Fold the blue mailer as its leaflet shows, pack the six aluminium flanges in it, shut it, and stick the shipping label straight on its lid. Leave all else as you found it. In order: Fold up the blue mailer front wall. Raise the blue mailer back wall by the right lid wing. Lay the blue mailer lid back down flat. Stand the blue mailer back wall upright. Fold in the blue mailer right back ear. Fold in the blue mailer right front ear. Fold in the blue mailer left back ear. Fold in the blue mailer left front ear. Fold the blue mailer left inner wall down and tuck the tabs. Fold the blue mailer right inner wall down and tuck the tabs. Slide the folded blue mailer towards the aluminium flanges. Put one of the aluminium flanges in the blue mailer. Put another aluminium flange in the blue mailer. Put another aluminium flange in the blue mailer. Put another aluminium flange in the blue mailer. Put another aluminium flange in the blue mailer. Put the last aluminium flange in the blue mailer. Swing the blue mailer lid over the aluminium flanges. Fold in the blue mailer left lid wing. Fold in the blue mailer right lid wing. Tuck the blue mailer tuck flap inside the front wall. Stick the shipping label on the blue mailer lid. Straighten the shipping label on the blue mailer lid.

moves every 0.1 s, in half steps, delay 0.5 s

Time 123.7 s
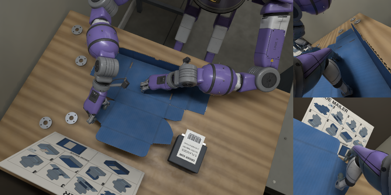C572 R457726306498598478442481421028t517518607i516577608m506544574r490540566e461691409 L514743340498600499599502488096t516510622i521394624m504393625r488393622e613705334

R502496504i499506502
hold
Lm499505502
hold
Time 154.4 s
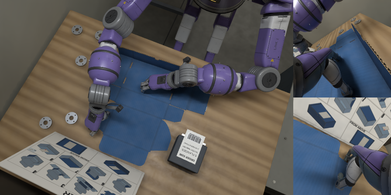C572 R455747301511598515443518420029t517518607i516579608m506544574r490540566e477691387 L514743340497600499599503489096t516510622i521394624m504394626r488393622e613705334

Ri500496499
hold
Ri501495499
R500504500
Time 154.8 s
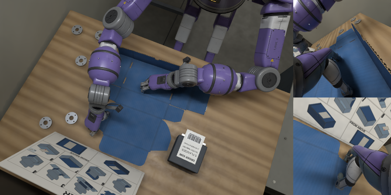C572 R455747300511598515443518420028t517518607i516578608m506544574r490540566e477691387 L514743340497600499599502489096t516510622i521394624m504393625r488393622e613705334

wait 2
R500500502i500495499
R500496502
R500494502
R500492502i501494498
R502488502 Lm499506502
R502486502
R502482504i501493498
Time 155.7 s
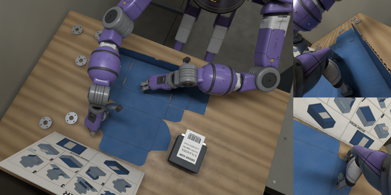C572 R455746301511598515443518420028t516518607i516578608m506544574r490540566e476691387 L514743340498600500599502489096t516510622i521394624m504393625r488393622e613705334

R504480504
R504478506
R506478506i501492498
R506478506502500498500 Lm500506503
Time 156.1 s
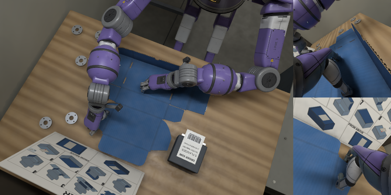C572 R455743301511598515443518420028t516518607i516578608m506544574r490540566e476690387 L514743340497600500599502489096t516510622i521394624m504393625r488393622e613705334

R506484504i501491498
R504494504
hold
Ri501490498
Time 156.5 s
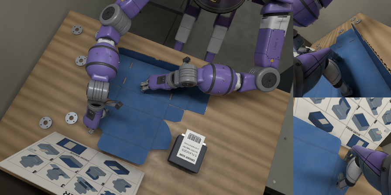C572 R455739302511598514443518420028t516518607i516578608m506544574r490540566e474689388 L514743340497600500599502488096t516510622i521394624m504394625r488393622e613705334

R504506500502500500500
Ri501490497
hold
R504504502i501490497 Lm499505502
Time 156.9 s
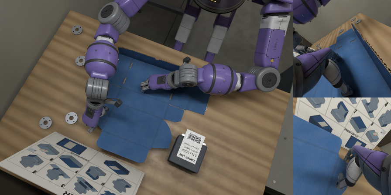C572 R456735302511598515443519420028t516518607i516578608m506544574r490540566e473688389 L514743340497600499599503489096t516510622i521394624m504394626r488393622e613705334

hold
hold
Ri501490498
Lt498498500m499505501
hold
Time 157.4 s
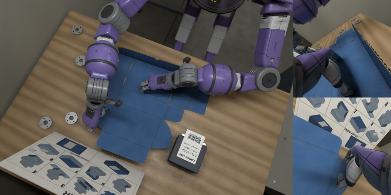C572 R456735302511598515442519421028t516518607i516577607m506544574r490540566e473688389 L514743340497600499599503489096t516510622i521394624m504394626r488393622e613705334

Ri501489498
hold
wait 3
Lm499505503
hold
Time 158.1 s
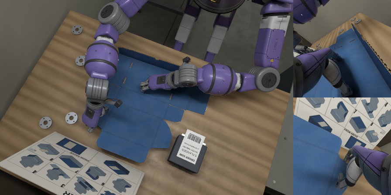C572 R455735302511598515442519420027t516518607i516577607m506544574r490540566e473687389 L514743340498600500599502489096t516511622i521394624m504394625r488393622e613705334

Lt498497501
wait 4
Ri502489498
hold
hold
hold
Ri501489497 Lm499504502
hold
hold
hold
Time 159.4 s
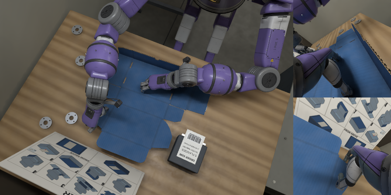C572 R455735302511598515442518420027t516518607i516577608m506544574r490540566e473687389 L514743340497600500599503489096t516510622i521394624m504394625r488393622e613705334

Lm499504501
hold
hold
Ri502490497
hold
Lm499504502
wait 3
Lm499504503
hold
hold
R506504504498498500500
R508498508492498502500i501490497
R508494510490500504500
R508492512490500504500
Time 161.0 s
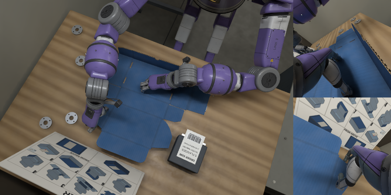C572 R455735302511598515442518421027t516518607i516576607m506544574r490540566e473687389 L514743340497600500599502489096t516510622i521394624m504394625r488393622e613705334

R508494512490500502500
R510494512488498502500
R510496514488498504500 Lm499503501
R510496514490500504500
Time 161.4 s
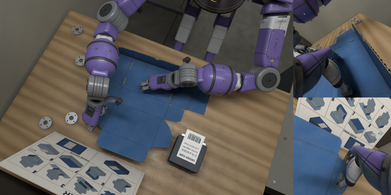C572 R456734303509599511442514420027t516518607i516576607m506544574r490540566e472688391 L514743340497600500599503489096t516510622i521394624m504394626r488393622e613705334

R510496514490500504500
R510496514490498504500 Lt498497500
R510498514490498502500
R510498514490498502500
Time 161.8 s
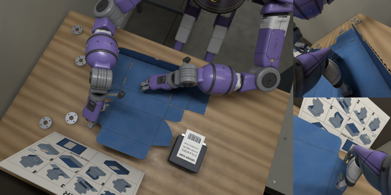C572 R456731304506600501442505419027t516518607i516577607m506544574r490540566e468690398 L514743340497600500599503489096t516510622i521394624m504394626r488393622e613705334

R510498514488498504500
R510498514488498504500
R510498514490500504500
R510500514490500504500
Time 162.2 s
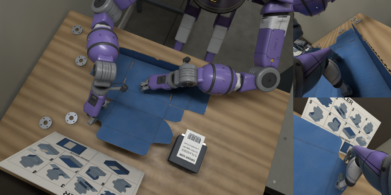C572 R457728306502600493442495419027t516518607i516577607m506544574r490540566e465692404 L514743341498600500599502489096t515510622i521394624m504394625r488393622e613705334

R510504510494498502500i501491498 Lm498504502
R508508506498498500500
R506510502
hold
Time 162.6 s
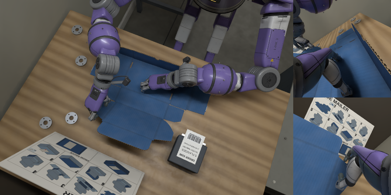C572 R458725309499598482442485420027t516518607i516576607m506544574r490540566e462694411 L514743341498600500599502489096t515510622i521394624m504393625r488393622e613705334

Lm499504503
Ri501492499
hold
hold
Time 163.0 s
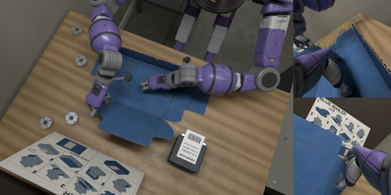C572 R458724310497598478442481421027t516518607i516576607m506544574r490540566e461694414 L515743341498600500599502489096t515510622i521394624m504393625r488393622e613705334

Lm499504502
hold
Ri501491498
hold
Lm499504501
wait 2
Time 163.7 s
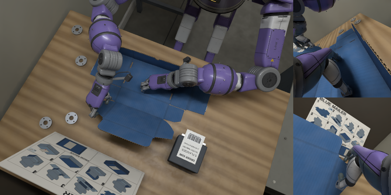C572 R459724310497598478442481421027t516518607i516577608m506544574r490540566e461694414 L515743341497600500599503489096t515510622i521394624m504393626r488393622e613705334

hold
hold
hold
Lt499498501
hold
Ri501491497
Lm499504502
hold
Ri501492498
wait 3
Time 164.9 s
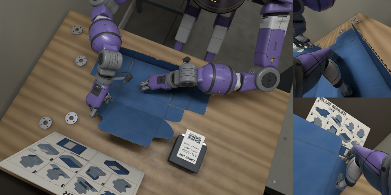C572 R458724310497598478442481421027t516518607i516576608m506544574r490540566e461694414 L514743341498600500599502489096t515510622i521394624m504394625r488393622e613705334

hold
Lm499503503
Ri501492499
hold
R504514498504498498500 Lm499503502
R504516494508498496500
R502518490510500496500
R502518488512500496500 Lm499503501
R502518488512498496500
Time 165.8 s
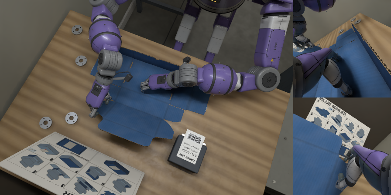C572 R458724310497598478442481421027t516518607i516576607m506544574r490540566e461694414 L514743341497600500599503489096t515510623i521394624m504394626r488393622e613705334

R500518488512498494500
R500518490512498494500
R500518490512498496500
R500518490512498496500 Lm499502501
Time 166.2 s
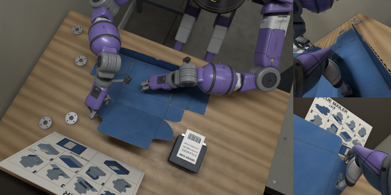C572 R458726309499598482442485420028t516518607i516577608m506544574r490540566e462694412 L514743341497600499599503489096t515510623i521394624m504394626r488393622e613705334

R502518490512500496500
R502518490512500496500 Lt500498500
R502518490512498494500
R502520488512498494500i501493498
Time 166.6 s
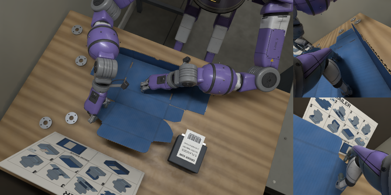C572 R457728307502599490442493419027t516518607i516576608m506544574r490540566e464693407 L514743341497600500599503489096t515510623i521394624m504394625r488393622e613705334

R502520488512498496500 Lm499503502
R502520490512498496500
R502520490512500496500
R502522492512500496500i501494499
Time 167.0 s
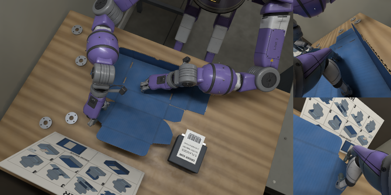C572 R456730305505600498441501419027t516518607i516576608m506544574r490540566e466692402 L514743341498600499599502489096t515510622i521394624m504394625r488393622e613705334

R502522492512498496500
R502524490512498494500 Lm499503503
R502522490510498494500
R500522488510498496500i501494499
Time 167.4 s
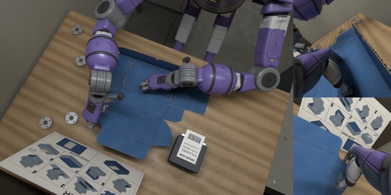C572 R456733303508600506442509419027t516518607i516575607m506544574r490540566e469691396 L514743340498600499599502488096t516510622i521394624m504393625r488393622e613705334

R500520486510500496500 Lt499498500
R500516484510500496500i501495500 Lm498503502
R498512484508498498500i500497500
R496508488506498498500 Lm498503501
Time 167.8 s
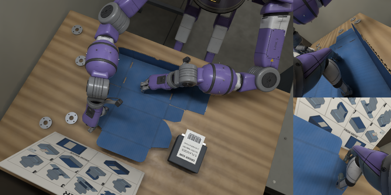C572 R455736302511598514442518420027t516518607i516576607m506544574r490540566e473689390 L514743340497600499599502488096t516510622i521394624m504393625r488393622e613705334

R496506490i500501500
R496504494502500500500i499504501
R498502496i499505501
hold
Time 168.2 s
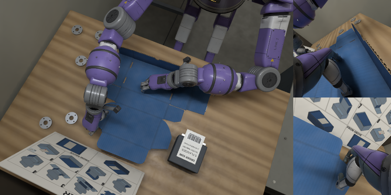C572 R455739300514597520443525422025t516518607i517572607m506544574r490540566e479686383 L515743340497600499599503488096t515510622i521394624m504393626r488393622e613705334

hold
hold
hold
Lm499504502
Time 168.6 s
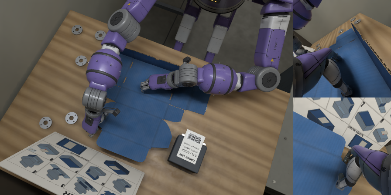C572 R455740298514596523444527422026t516518607i516574608m506544574r490540566e483683378 L515743341497600499599503488096t515510622i521394624m504393625r488393622e613705334

hold
hold
hold
hold
hold
hold
hold
Lt500498501
hold
hold
hold
Lt500498500
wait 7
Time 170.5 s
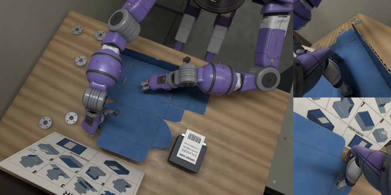C572 R455740298514596523444527422027t516518607i516576608m506544574r490540566e483683378 L514743340497600499599503488096t515510622i521394624m504393625r488393622e613705334

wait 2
Lm500504502
hold
L504526498t500493503i500502501m500505501r500502500
R498504500 L504514498502496490500t499495502i500505501m500506500r500505500
R500504502498500500500 L506498498502494488500m500505500
R500504506 L520490492500486490500i500505501m499507501r500504500
R500504508498498502500 L540488486500476494500t500498500i500503500m499507501r500504500
R502504508498498502500 L566488477500472498500t500496500i500502500m500501500
R504504508498498500500 L586492469500470498500t500490501i500504500m500501500r500503500
R502504508496498500500 L594494467500470498500t500500501i500501500m500503500
R500506510 L590496469500472498500t500504500i500499500m500502500r500499500
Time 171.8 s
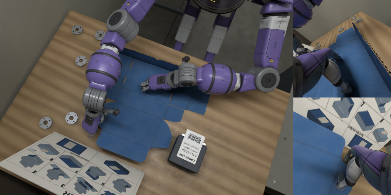C572 R455740299514597522443526422027t516518607i516576608m506544574r490540566e482684379 L515743340501600500600499492093t515505624i521399625m504396625r488398622e612704334

R500504508498498502500m500500501 L576496477500472498500r500499500
R502504508498498502500 L560498480498470500500t500505499i500496500m500498500r500497500e558490510
R502504508 L546500486498470500500
R500504508498500500500 L542502488500470498500m500497500
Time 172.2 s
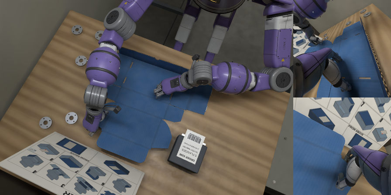C572 R455741300513597521444524420027t516518607i516576608m506544574r490540566e479687383 L531740335503600500599497513082t515499625i521404626m504400625r488402622e624704333

R502504508496498500500 L540500492500472498500t500503500i500498500m500497500r500498500
R504506508m500499500 L538500494500472500500
R502506508498498500500 L536498494498470500500t501503499i500497499m500497500r500496500
R502504508496498500500m500499499 L534500496498470498500t501501500i500499500m500498500r500498500
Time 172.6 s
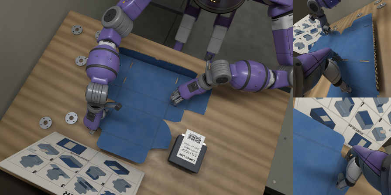C572 R455741302511598519445522419027t516518607i516576608m506544575r490540566e476689386 L546740330502600500594498534090t515506624i521400626m504401625r488400622e641702336

R502504508 L530502498500472498500t500503499i500497499m500496500r500496500
R502504508498498502500m500500499 L524504500500472500500
R502502506498498502500 L520510500500474500500
R502504506m500501500 L514518500500478498500t500501500
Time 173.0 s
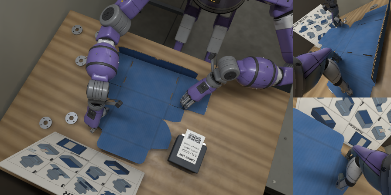C572 R456742304511598517446520418027t516518607i516576608m506543575r490540566e474691390 L554739328503600501584497554096t514509624i521397625m504398625r488398622e648702339

R500504506498500500500e492498508 L508520500498484498500
R500504504 L506518502498488500500
L504510502500494500500
hold
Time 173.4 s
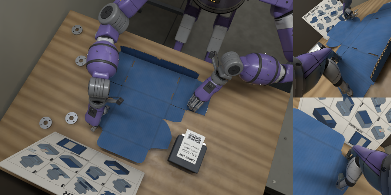C572 R456743305510598515447518417027t516518607i516576608m506543574r490540566e472693393 L560740328503600501571498571096t515512623i521395624m504394626r487393622e651703341

Lm499502500
hold
Ri500500499 Lm499503501
Rm499500500
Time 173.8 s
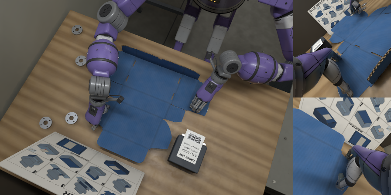C572 R456743306509599514447516417027t516518607i516576608m506544574r490540566e471693395 L562743328502600500562499578096t515512623i521394624m505392625r488393622e651706343

R502500500 Lm498503502
Lm498504501
R502500500 Lm498504501
L502508500
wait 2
Rm501499500 L502508500
Ri500499500 L502510500m499504502
L502512500
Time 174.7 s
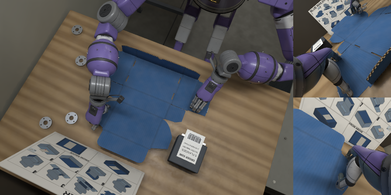C572 R456743306509599514447517417028t516518607i516577607m505544574r490540566e471693395 L562743328502600499562499578096t515512623i521394624m504393625r488393622e652706343

L502514500
R500502500
hold
Rm500501500 L504516502
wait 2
L502514500
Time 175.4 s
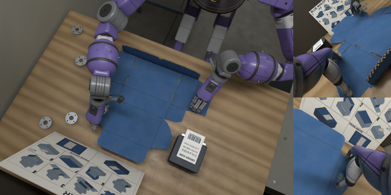C572 R456743306509599514447517417027t516518607i516577607m506543574r490540566e471693395 L562743328501600498562501578096t515512623i521394624m504394625r488393622e652706343

hold
hold
R498492502 Lm499503501
R498482504502502500500i500499500
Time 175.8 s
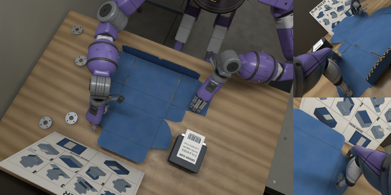C572 R456743306509599514447517417027t516518607i516577607m506544574r490540566e471693395 L562743328501600498562501578096t515512623i521394624m504394625r488393622e652706344

R498470506502504500500
R500462508500506500500
R502458512
R506458514
R506462516 Lm499502502
R508462516
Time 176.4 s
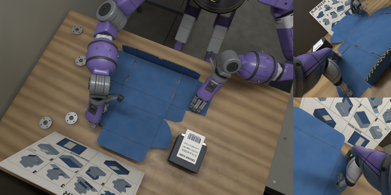C572 R456740307509599514446517417027t516518607i516576608m506544574r490540566e470692395 L562743328501600498562501578096t515512623i521394624m504394625r488393622e652706344

R508464516502498500500i500501500
R510468518500496500500 L504516500
R508470522 Lm500503502
R508468524498496500500
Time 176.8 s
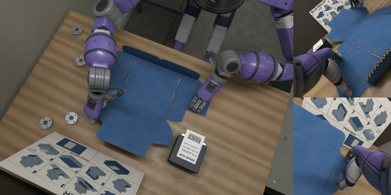C572 R457732310510599514444517419027t516518607i516576608m506544574r490540566e467690398 L562743328501600498562501578096t515512623i521394624m504394625r488393622e652706344

R510470524498496502500i500499500 L502514500
R510472526498496502500 Lm500503501
R510474530498494500500e482486528
R512476530498492500500i500498499
